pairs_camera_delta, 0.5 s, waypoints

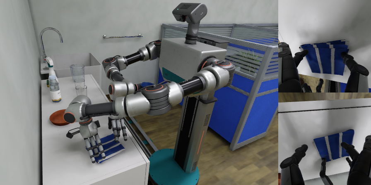R -135 207 928, -12 95 27, 46 30 -83, 94, tips 0 -58 145, 23 103 129, 0 54 147, -23 103 129. L -216 267 850, 16 91 39, -42 -30 86, 91, tips 0 56 145, 23 -98 133, 0 -53 147, -23 -102 129. Base. Camera 663, 5 -89 -46

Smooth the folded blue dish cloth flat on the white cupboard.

R: position x=-49 y=-36 z=+53 rotation rx=+9.5 ry=-0.3 rz=+5.0 grip=-1 thumb thumb_x=+0 thumb_y=+1 thumb_z=+0 index index_x=+0 index_y=+0 index_z=+0 middle middle_x=+0 middle_y=+0 middle_z=+0 ring ring_x=+0 ring_y=+0 ring_z=+0 | L: position x=+0 y=+2 z=+0 rotation rx=-0.6 ry=+0.0 rz=-0.3 thumb thumb_x=+0 thumb_y=-1 thumb_z=+0 index index_x=+0 index_y=-4 index_z=-4 middle middle_x=+0 middle_y=+0 middle_z=+0 ring ring_x=+0 ring_y=+0 ring_z=+0 | base forward=+0 left=+0 turn_left=+0.0
